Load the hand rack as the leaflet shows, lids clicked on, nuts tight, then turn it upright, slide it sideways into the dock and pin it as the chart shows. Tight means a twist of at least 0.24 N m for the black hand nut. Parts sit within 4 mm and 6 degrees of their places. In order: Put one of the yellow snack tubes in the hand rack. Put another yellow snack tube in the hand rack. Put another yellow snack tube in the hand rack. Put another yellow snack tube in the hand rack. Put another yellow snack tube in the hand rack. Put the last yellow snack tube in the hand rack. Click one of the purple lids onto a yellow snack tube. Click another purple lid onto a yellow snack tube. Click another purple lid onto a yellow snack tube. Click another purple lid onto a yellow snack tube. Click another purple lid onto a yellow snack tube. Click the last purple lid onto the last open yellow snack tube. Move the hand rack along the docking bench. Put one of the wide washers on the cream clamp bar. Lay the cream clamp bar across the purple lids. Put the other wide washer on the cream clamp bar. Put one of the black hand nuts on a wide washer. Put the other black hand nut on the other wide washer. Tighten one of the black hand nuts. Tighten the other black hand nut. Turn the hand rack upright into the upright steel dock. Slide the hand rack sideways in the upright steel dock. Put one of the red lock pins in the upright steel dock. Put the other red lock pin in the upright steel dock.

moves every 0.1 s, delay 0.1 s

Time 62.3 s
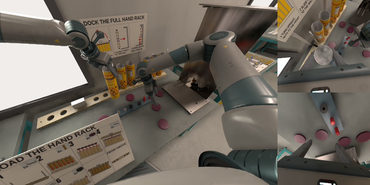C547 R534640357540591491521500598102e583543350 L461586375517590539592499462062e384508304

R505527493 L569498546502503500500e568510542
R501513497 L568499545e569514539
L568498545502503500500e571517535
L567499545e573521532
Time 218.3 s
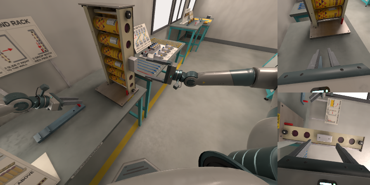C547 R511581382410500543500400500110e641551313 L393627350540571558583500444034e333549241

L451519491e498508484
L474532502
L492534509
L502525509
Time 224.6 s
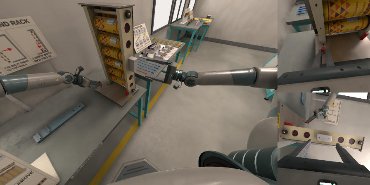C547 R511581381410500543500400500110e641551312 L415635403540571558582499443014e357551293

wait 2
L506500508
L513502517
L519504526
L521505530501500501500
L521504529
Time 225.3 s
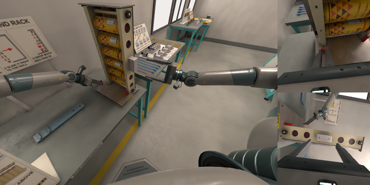C547 R511581381410500543500400500110e641551312 L419636409541571558582499443014e362554299

L519504526
L513506516
L506509508
L501512502
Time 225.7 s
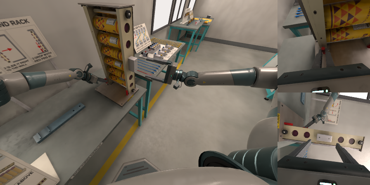C547 R511581381410500543500400500110e641551312 L424637416540571558582500443014e368556304

L499514499
L500514499
L500513498
L500509498
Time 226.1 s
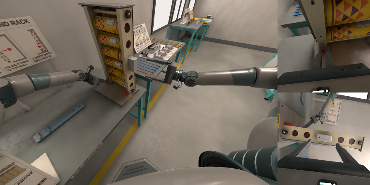C547 R511581381410500543500400500110e641551312 L425642417540571558582500443014e369560305

hold
hold
hold
L500501499499500500515
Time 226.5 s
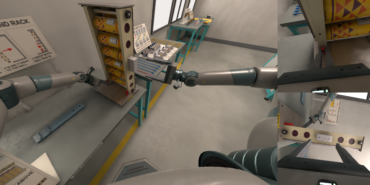C547 R511581381410500543500400500110e641551312 L425644417540570559582501443014e369561305

L500501499499500500514
hold
hold
L499496497
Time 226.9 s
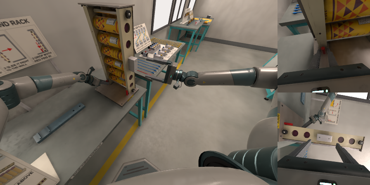C547 R511581381410500543500400500110e641551312 L425645417540571558582500443028e370562305

L494488489
L488477480
L483463467e472462476
L481455456e468454469
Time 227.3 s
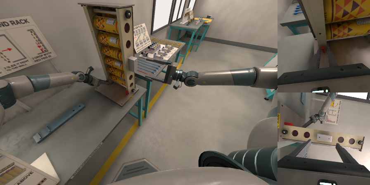C547 R511581381410500543500400500110e641551312 L423642415540571558582500443028e367559303

L483449448e467448463
L486451445500500500500e469453460
L490457450
L493466459e477479465
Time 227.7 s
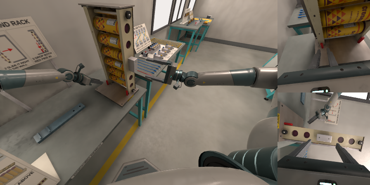C547 R511582381410500543500400500110e641551312 L417625398540570559583501444028e354539288

L496479474
L498490486
hold
L501498498
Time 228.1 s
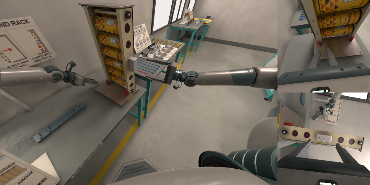C547 R511581381410500543500400500110e641551313 L415618391540570559583501444028e351536283

hold
hold
hold
hold
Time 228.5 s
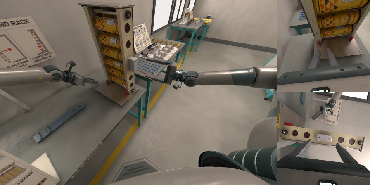C547 R511581381410500543500400500110e641551312 L416618390540571558582500443028e350536282

hold
hold
hold
hold
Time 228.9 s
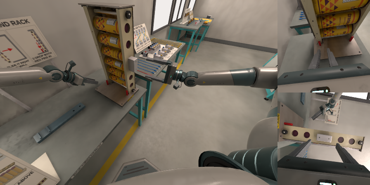C547 R511581381410500543500400500110e641551312 L416618390540571558582500443028e350536282

hold
hold
hold
hold
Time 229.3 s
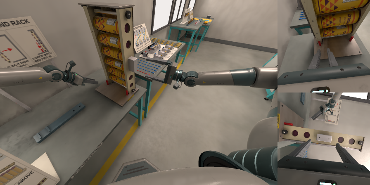C547 R511581381410500543500400500110e641551312 L416618390540571558582500443028e350536282

done
